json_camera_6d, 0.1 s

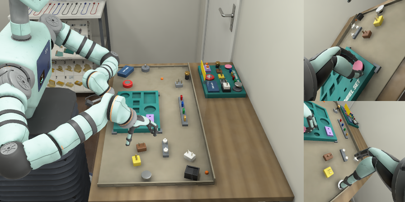R -37 123 1058, 1 81 59, 84 -33 43, 81, tips 13 -10 103, 18 89 104, 3 89 105. L -123 81 1282, 4 80 60, -97 -11 22, 31, tips 13 -16 105, 18 -61 105, 3 -60 106. Base. Camera 1670, -1 -81 -59
{"right": {"position": [-0.037, 0.123, 1.058], "rotation": [-0.539, -0.495, 0.682, 0.842, -0.325, 0.429], "gripper": 0.081, "thumb": [0.013, -0.010, 0.103], "index": [0.018, 0.089, 0.104], "middle": [0.003, 0.089, 0.105]}, "left": {"position": [-0.123, 0.081, 1.282], "rotation": [-0.242, 0.588, -0.772, -0.970, -0.113, 0.217], "gripper": 0.031, "thumb": [0.013, -0.016, 0.105], "index": [0.018, -0.061, 0.105], "middle": [0.003, -0.060, 0.106]}, "base": [0.000, 0.000, 0.000]}

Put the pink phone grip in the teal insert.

{"right": {"position": [-0.037, 0.123, 1.057], "rotation": [-0.539, -0.495, 0.682, 0.843, -0.325, 0.430], "gripper": 0.081, "thumb": [0.013, -0.010, 0.103], "index": [0.018, 0.089, 0.104], "middle": [0.003, 0.089, 0.105]}, "left": {"position": [-0.123, 0.083, 1.284], "rotation": [-0.236, 0.585, -0.776, -0.971, -0.110, 0.212], "gripper": 0.017, "thumb": [0.014, -0.028, 0.103], "index": [0.017, -0.053, 0.104], "middle": [0.003, -0.056, 0.105]}, "base": [0.000, 0.000, 0.000]}
